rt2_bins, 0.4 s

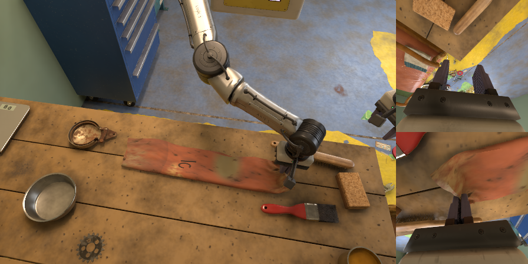R 529 165 51, 0 -7 -100, 0 -100 7, 3. L 430 397 193, 0 0 -100, -87 -50 0, 50. Camera 943 -26 802, -55 -11 -83, -19 98 -1

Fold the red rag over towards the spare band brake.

0 127 124 136 128 128 128 253 128 128 128 128 128 128 119
